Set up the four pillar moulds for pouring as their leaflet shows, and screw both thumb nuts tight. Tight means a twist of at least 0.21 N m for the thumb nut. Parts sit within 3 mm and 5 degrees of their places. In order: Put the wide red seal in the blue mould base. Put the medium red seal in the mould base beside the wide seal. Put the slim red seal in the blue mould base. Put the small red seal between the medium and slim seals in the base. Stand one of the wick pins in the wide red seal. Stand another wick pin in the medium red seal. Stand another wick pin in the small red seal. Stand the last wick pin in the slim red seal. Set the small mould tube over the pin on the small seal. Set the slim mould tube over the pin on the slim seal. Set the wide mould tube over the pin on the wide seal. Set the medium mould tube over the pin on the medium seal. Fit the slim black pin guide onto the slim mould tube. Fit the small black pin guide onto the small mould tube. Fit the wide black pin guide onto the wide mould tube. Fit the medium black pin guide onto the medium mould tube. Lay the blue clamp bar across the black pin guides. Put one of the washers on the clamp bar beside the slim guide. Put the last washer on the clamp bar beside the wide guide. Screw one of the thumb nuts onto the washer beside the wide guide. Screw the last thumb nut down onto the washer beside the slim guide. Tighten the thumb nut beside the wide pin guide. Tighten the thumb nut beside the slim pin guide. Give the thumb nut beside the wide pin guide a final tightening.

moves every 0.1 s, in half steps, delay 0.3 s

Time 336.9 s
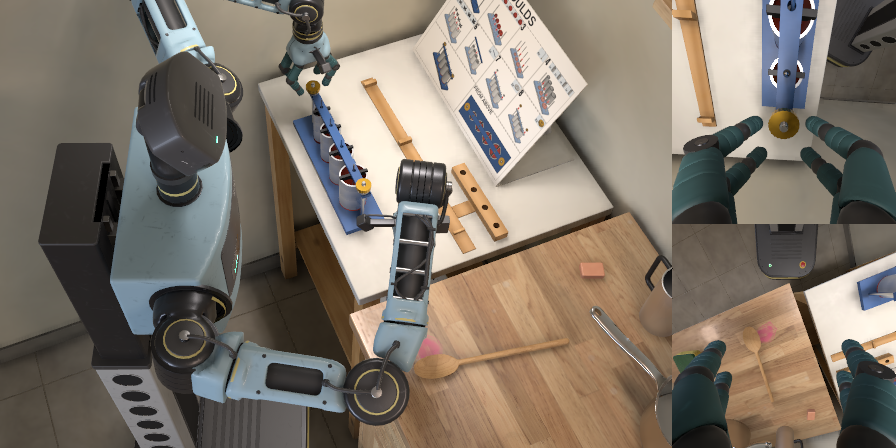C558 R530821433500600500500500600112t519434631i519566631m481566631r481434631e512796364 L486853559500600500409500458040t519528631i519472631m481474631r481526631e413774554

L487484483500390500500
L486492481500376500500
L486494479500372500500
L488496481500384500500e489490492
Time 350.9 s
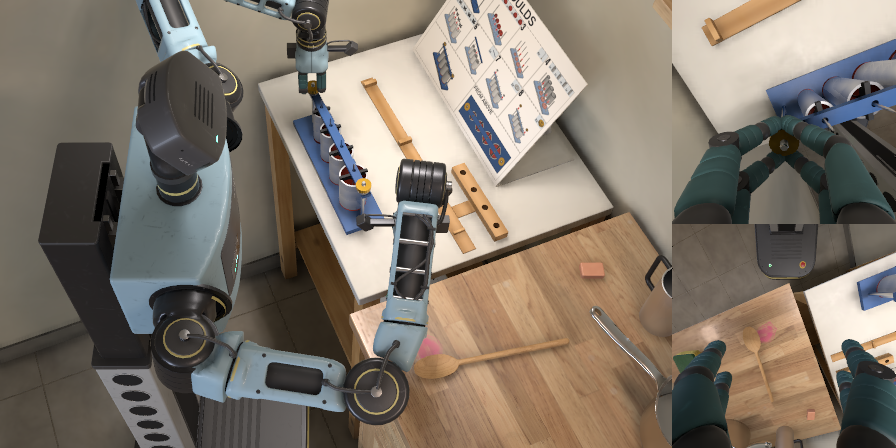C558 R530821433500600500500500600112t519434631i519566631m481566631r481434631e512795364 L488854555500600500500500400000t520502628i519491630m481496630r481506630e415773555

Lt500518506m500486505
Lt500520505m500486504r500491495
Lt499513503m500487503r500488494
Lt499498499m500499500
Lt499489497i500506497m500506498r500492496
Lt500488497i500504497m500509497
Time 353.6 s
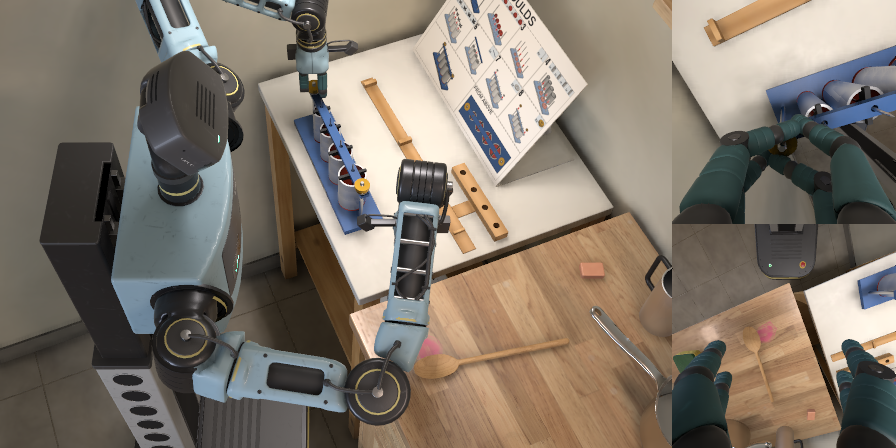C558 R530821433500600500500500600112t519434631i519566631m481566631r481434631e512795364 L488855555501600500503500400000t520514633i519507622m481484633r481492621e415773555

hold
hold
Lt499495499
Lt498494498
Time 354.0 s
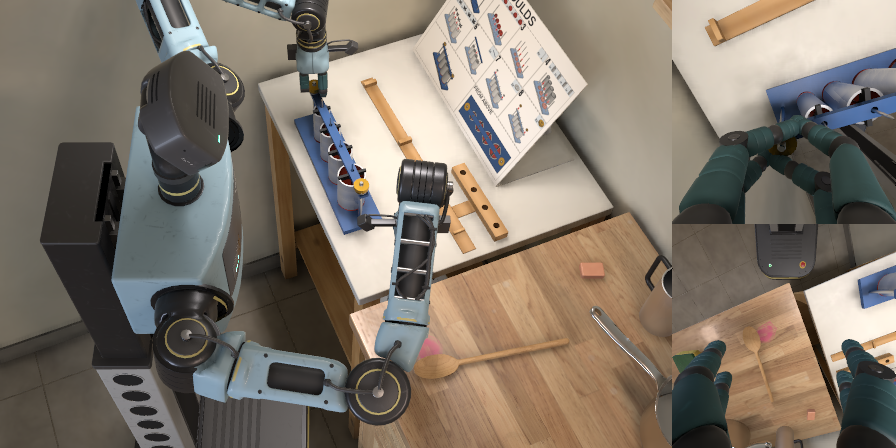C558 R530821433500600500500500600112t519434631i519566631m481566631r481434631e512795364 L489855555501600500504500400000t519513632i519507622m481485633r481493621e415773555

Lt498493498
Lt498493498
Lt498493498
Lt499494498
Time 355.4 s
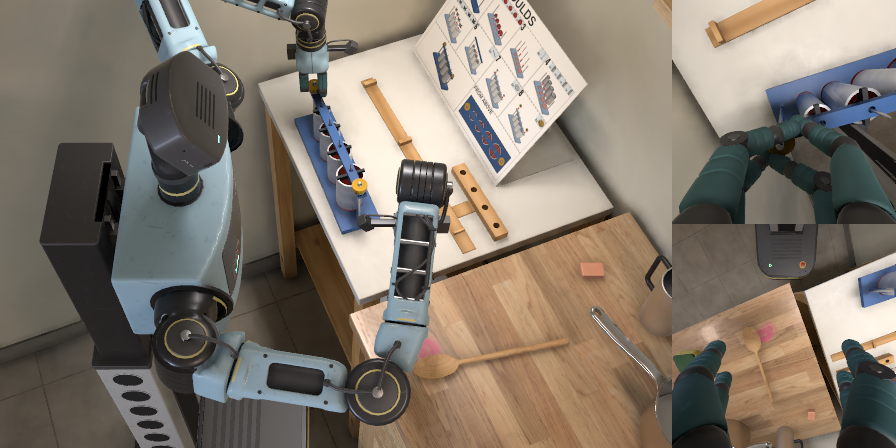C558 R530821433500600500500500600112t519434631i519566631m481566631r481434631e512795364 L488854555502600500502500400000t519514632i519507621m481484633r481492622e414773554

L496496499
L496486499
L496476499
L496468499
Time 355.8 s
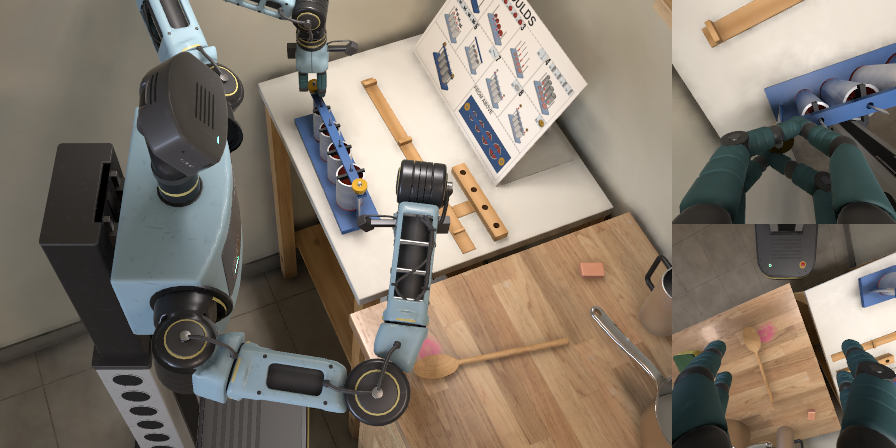C558 R530821432500600500500500600112t519434631i519566631m481566631r481434631e512795364 L488854555500600500500500400000t518513633i519508621m481486633r481492622e415773555

L496468497
L498476498
hold
Lt500495498
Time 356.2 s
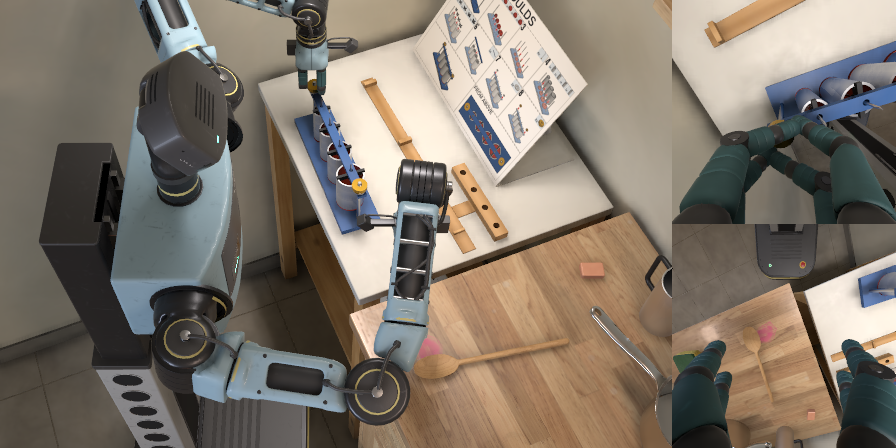C558 R530821433500600500500500600112t519434631i519566631m481566631r481434631e512795364 L488851555500600500500500400000t519514633i519507622m481485633r481493622e414773554

hold
hold
Lt500497498i500493504m500503498r500507504
Lt500509498i500469509m500492498r500530509
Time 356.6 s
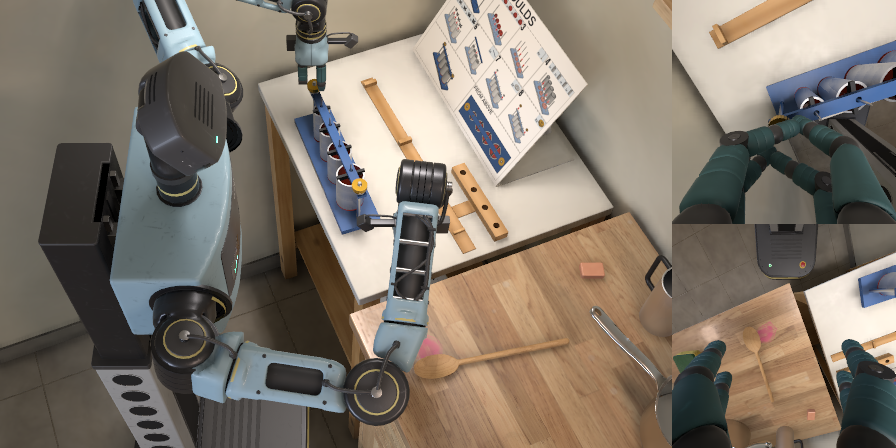C558 R530821433500600500500500600112t519434631i519566631m481566631r481434631e512795364 L488849555500600500500500400000t519515633i519507622m481485633r481493622e414773554

Lt500512498i500469509m500488498r500531508
Li500472506r500527505
Lr500515502
hold
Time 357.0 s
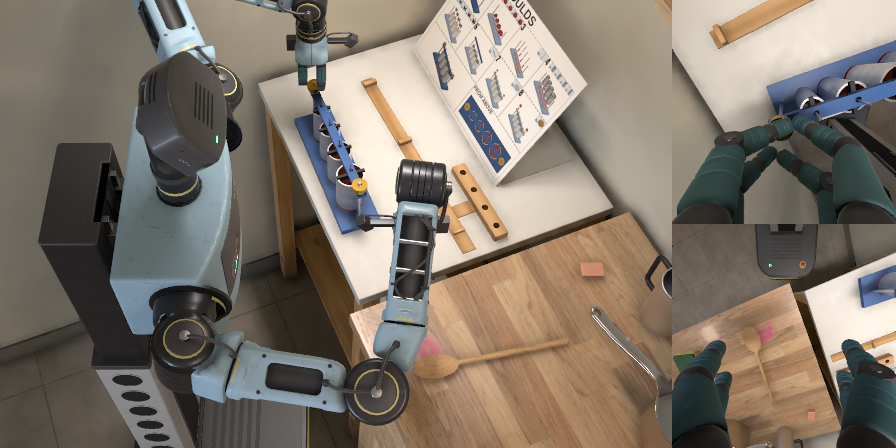C558 R530821433500600500500500600112t519434631i519566631m481566631r481434631e512795364 L488849555500600500500500400007t519518631i519494627m481483632r481506628e414773554

hold
hold
hold
hold
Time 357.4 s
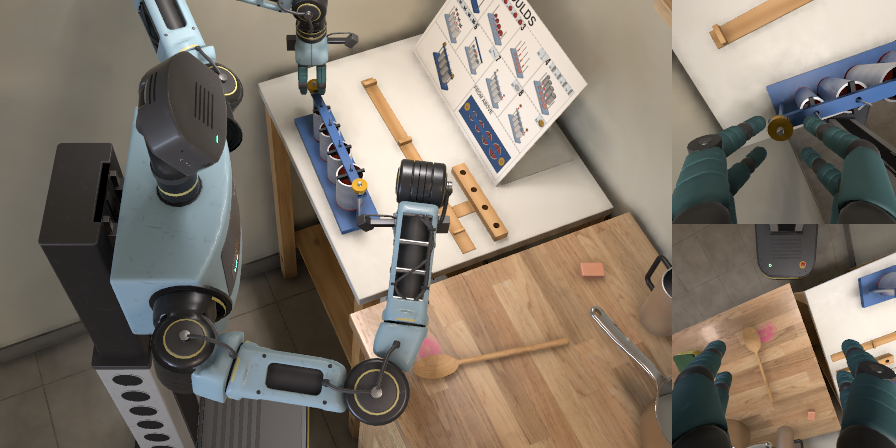C558 R530821433500600500500500600112t519434631i519566631m481566631r481434631e512795364 L488849555500600500500500400037t519527631i519473631m481473631r481527631e414773554

hold
L499494496
L500478490
L506460479
L522462443
L542472407e549520529
L558488371e583534544
L566496350e614552552
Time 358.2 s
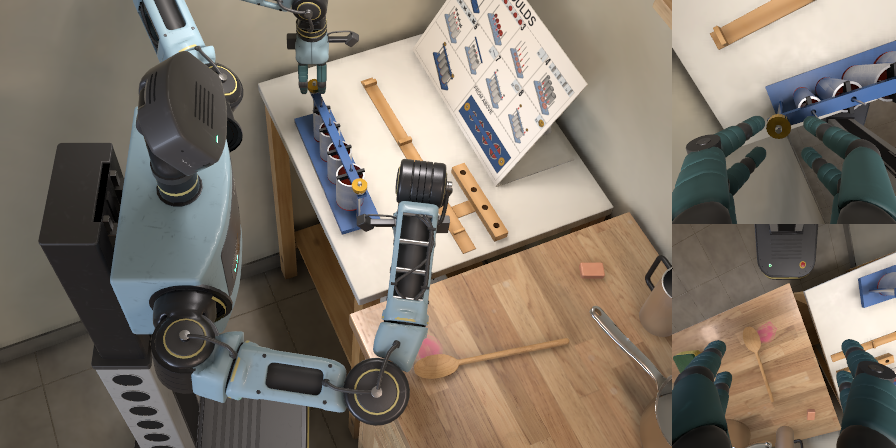C558 R530821433500600500500500600112t519434631i519566631m481566631r481434631e512795364 L488846554500600500500500400037t519527631i519473631m481473631r481527631e413773554

L570500341
L569502337
L571502335
L571500335
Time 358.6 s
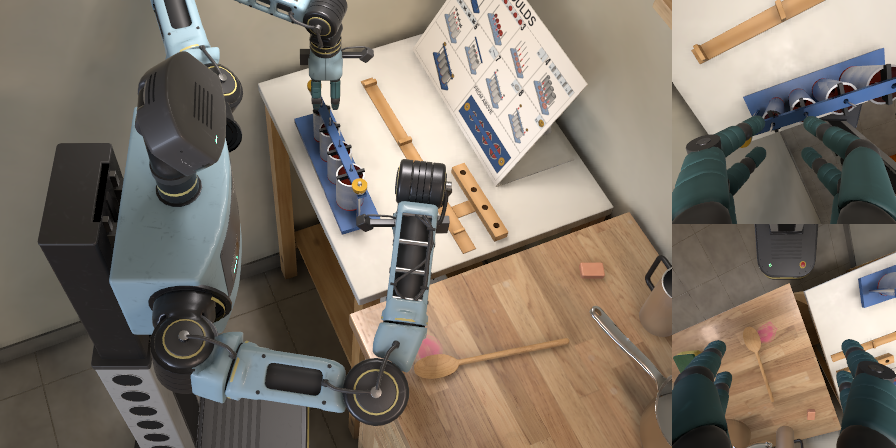C558 R530821433500600500500500600112t519434631i519566631m481566631r481434631e512795364 L496843538500600500500500400037t519527631i519473631m481473631r481527631e424777559

L568500343
L558504359
L543516393
L525526430
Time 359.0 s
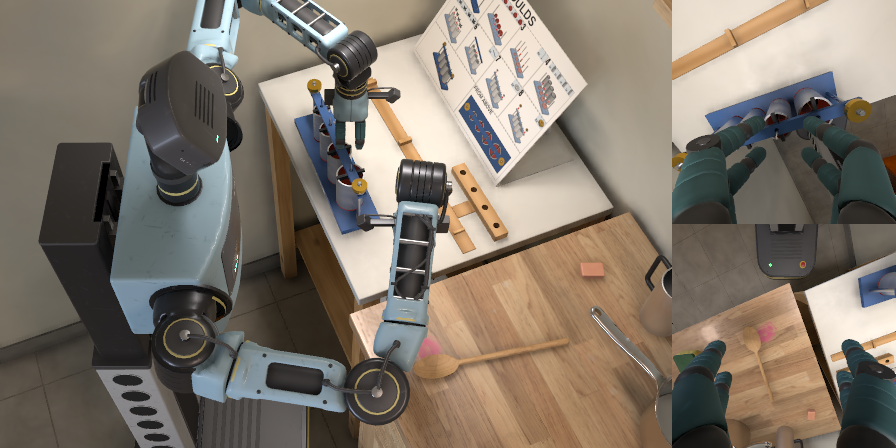C558 R530821433500600500500500600112t519434631i519566631m481566631r481434631e512795364 L508844513499600500500500400038t519527631i519473631m481473631r481527631e451792564

L510524463
L501516484
hold
hold
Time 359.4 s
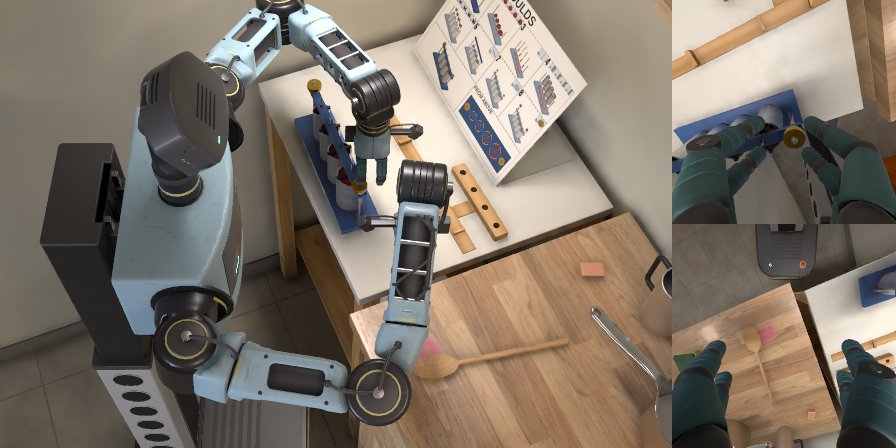C558 R530821432500600500500500600112t519434631i519566631m481566631r481434631e512795364 L516846495499600500500500400038t519527631i519473631m481473631r481527631e474805557

L498500498500502500500
hold
hold
L496504497
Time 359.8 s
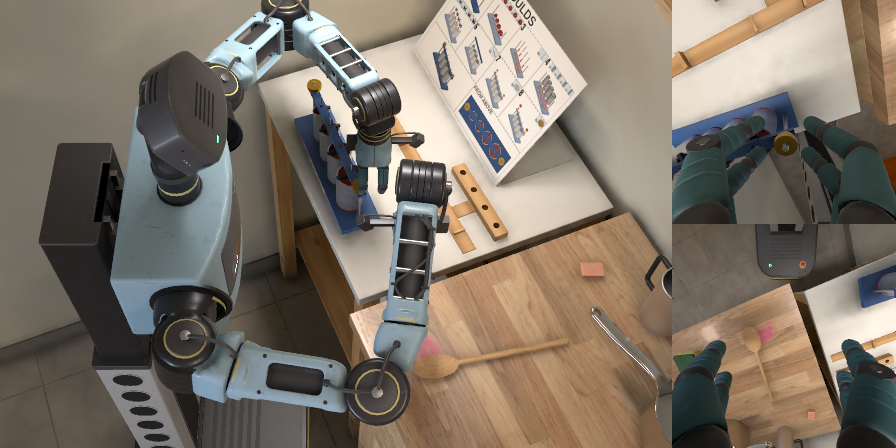C558 R530821433500600500500500600112t519434631i519566631m481566631r481434631e512795364 L517848493500600500500500400038t519527631i519473631m481473631r481527631e475807556

L495510495
L493518494
L493520494
L495522497
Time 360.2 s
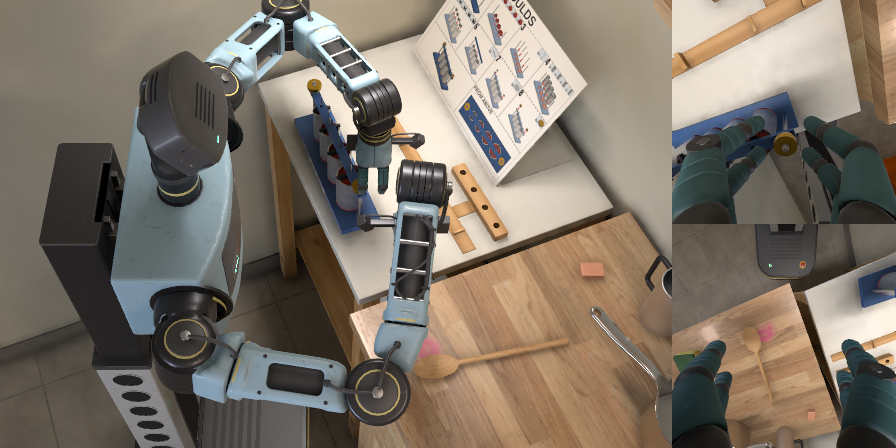C558 R530821433500600500500500600112t519434631i519566631m481566631r481434631e512795364 L517848493500600500499500400038t519527631i519473631m481473631r481527631e475807556

L496522497
L496518499
hold
hold
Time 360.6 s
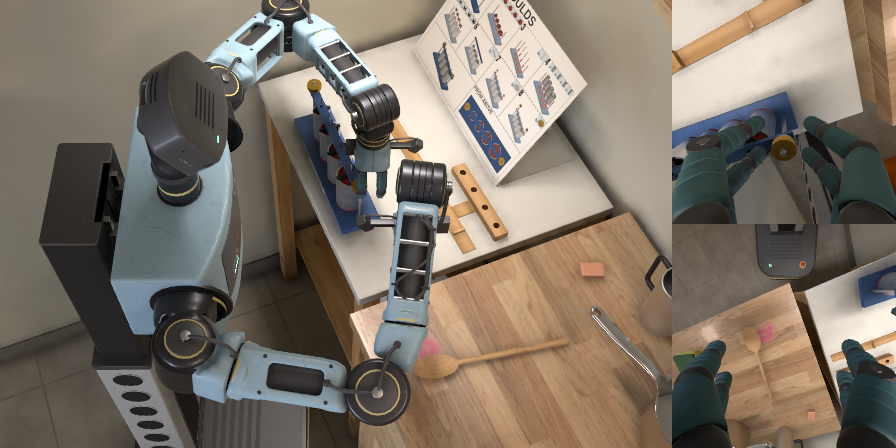C558 R530821433500600500500500600112t519434631i519566631m481566631r481434631e512795364 L516851492500600500499500400038t519527631i519473631m481473631r481527631e475807556

hold
hold
Lt500496500i500505500m500505500r500495500
hold
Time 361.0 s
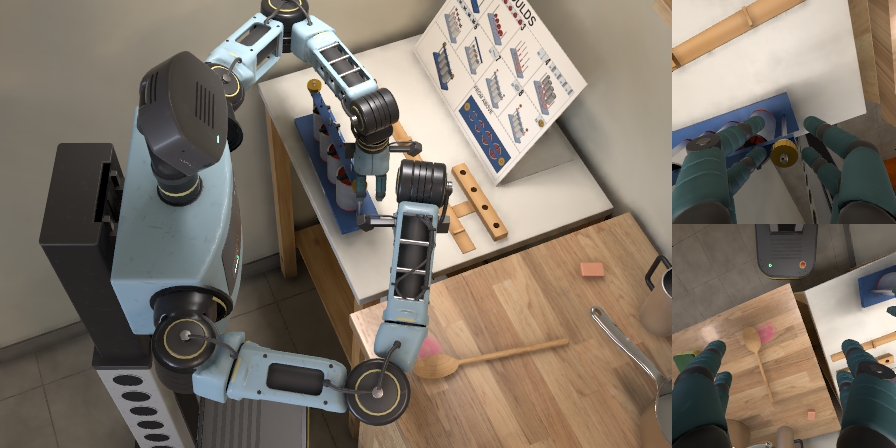C558 R530821433500600500500500600112t519434631i519566631m481566631r481434631e512795364 L516853493500600500499500400038t519527631i519473631m481473631r481527631e474808556

Lt500496500m500505500r500495500
Lt500496500i500504500m500505500r500494500
Lt500496500i500504500m500505500r500494500
Lt500496500i500504500m500505500r500499500
Lt500496500i500504500m500500499
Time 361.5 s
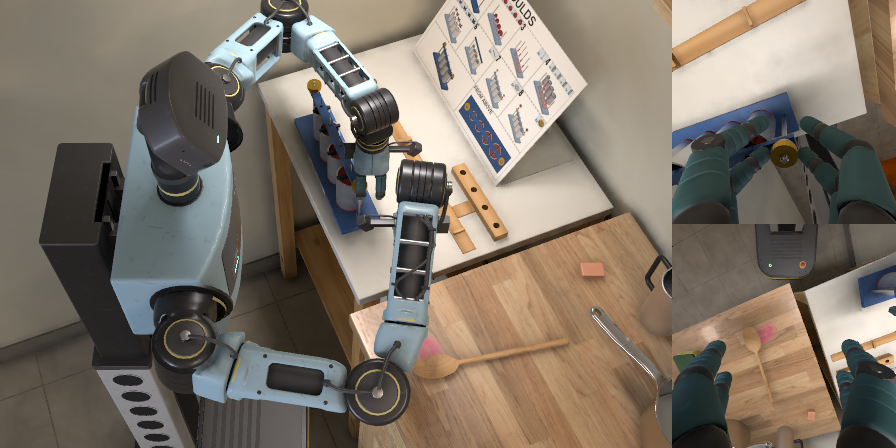C558 R530821433500600500500500600112t519434631i519566631m481566631r481434631e512795364 L516853493500600500499500400029t519523631i519478631m481478631r481523631e474808556

Lt500496500i500504500m500500499r500500499
Lt500496500i500504500
Lt500496500i500504500
Lt500496500i500504500
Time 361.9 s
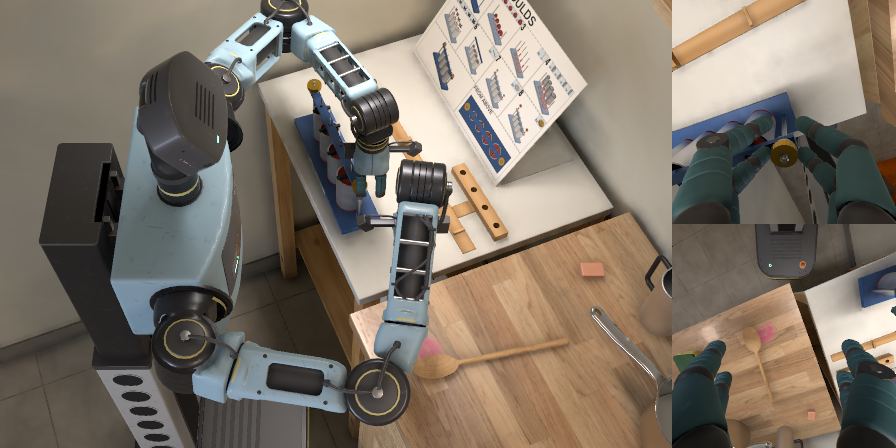C558 R530821433500600500500500600112t519434631i519566631m481566631r481434631e512795364 L516853493500600500499500400020t519518631i519482631m481479631r481522632e474808556

Lt500496500i500504500m500499500
Lt500496500i500504500
Lt500496500i500499500
Lt500496500
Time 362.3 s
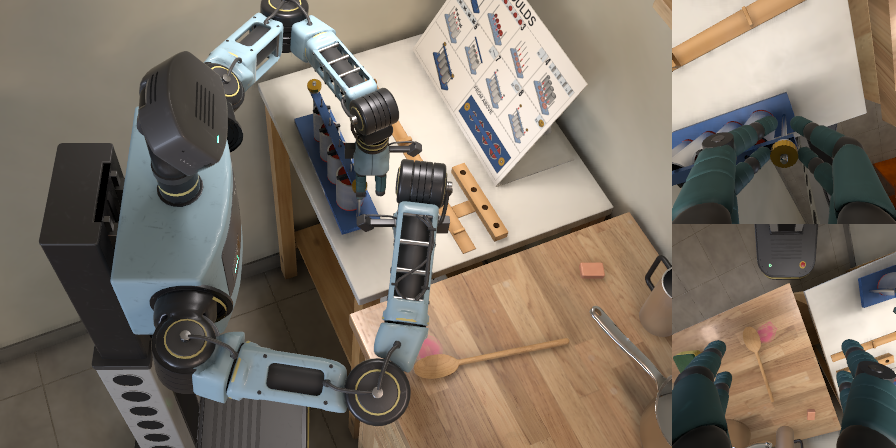C558 R530821433500600500500500600112t519434631i519566631m481566631r481434631e512795364 L516853493500600500499500400011t519513631i519486631m481478631r481523631e474808556

Lt500496500
Lt500496500
Lt500499499i500503499m500503499r500496499
Lt500493496i500514494m500515495r500485495
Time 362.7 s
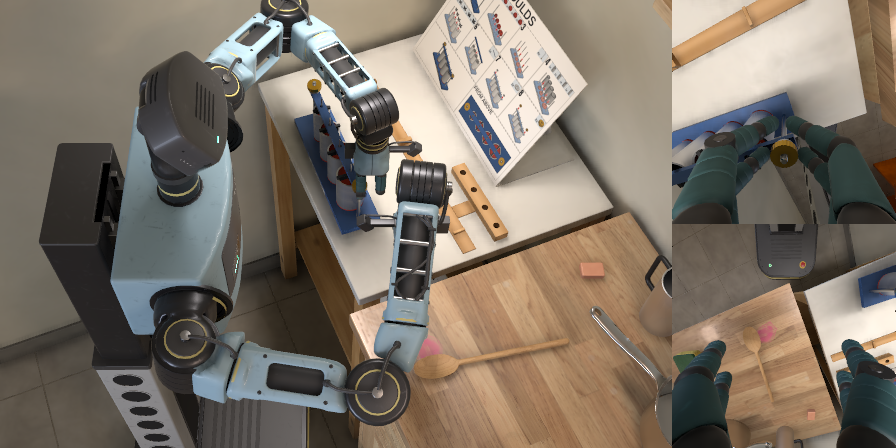C558 R530821433500600500500500600112t519434631i519566631m481566631r481434631e512795364 L516853493500600500499500400006t519509631i519487631m481477631r481523631e474808556

Lt500486491i500526487m500527489r500472488
Lt500481488i500531480m500534482r500465481
Li500527482
Lm500533483
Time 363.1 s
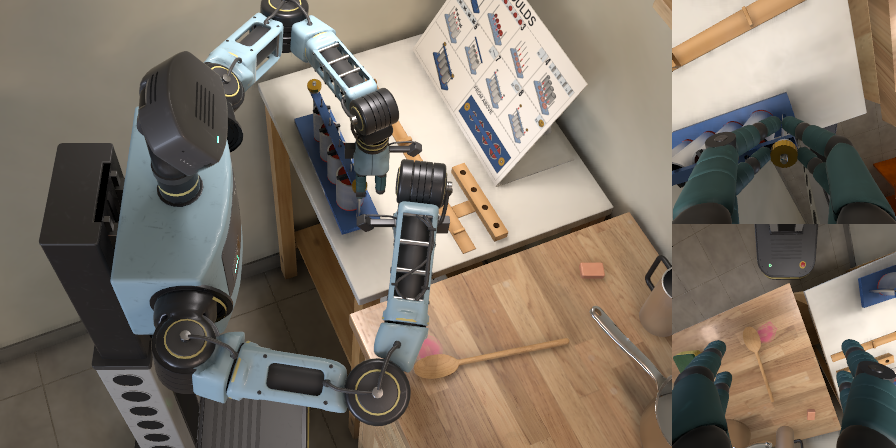C558 R530821433500600500500500600112t519434631i519566631m481566631r481434631e512795364 L516853493500600500499500400000t519504629i519491629m481480630r481521631e474808556

Lr500466482
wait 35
L497498495500514500500
L497498493500530500500
L498498491500542500500
L496498489500546500500
L496498489500548500500
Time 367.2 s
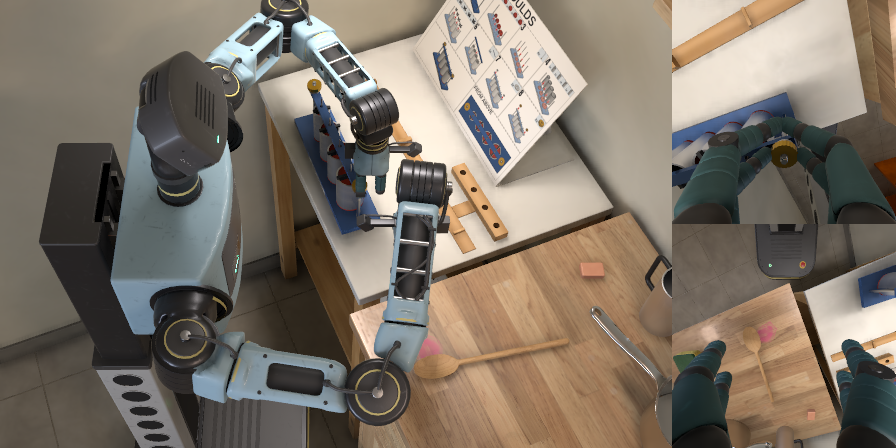C558 R530821433500600500500500600112t519434631i519566631m481566631r481434631e512795364 L516853492500600500496500400000t519503628i519493628m481481630r481520630e474808556

L494498489500550500500
L494498491500550500500
L491498492500548500500
L491498494500536500500
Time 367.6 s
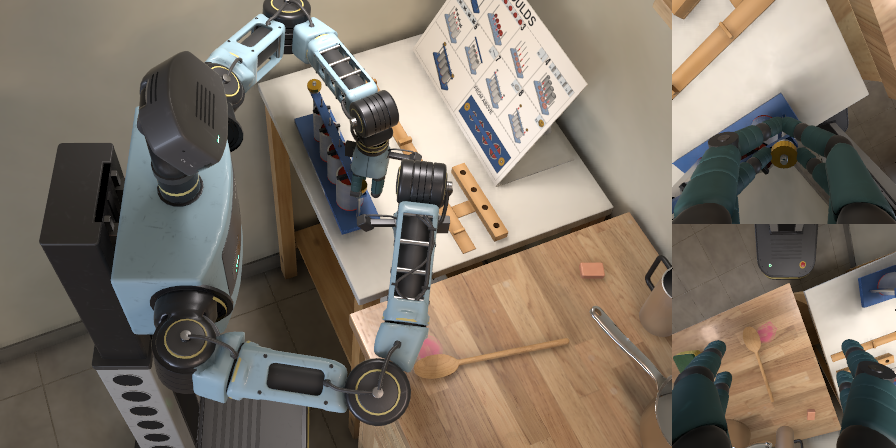C558 R530821433500600500500500600112t519434631i519566631m481566631r481434631e512795364 L516853491500600500473500404000t519503628i519493628m481481630r481520630e475808555

hold
hold
hold
hold
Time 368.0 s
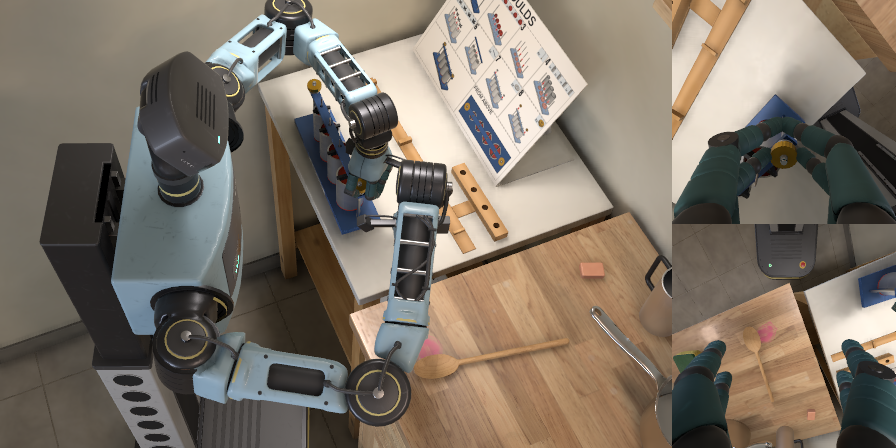C558 R530821432500600500500500600112t519434631i519566631m481566631r481434631e512795364 L515853490500600500451500413000t519503628i519493628m481481630r481520630e475809555

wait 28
L495498497500512500500
L495498495500524500500
L493498492500534500500
L493498492500536500500
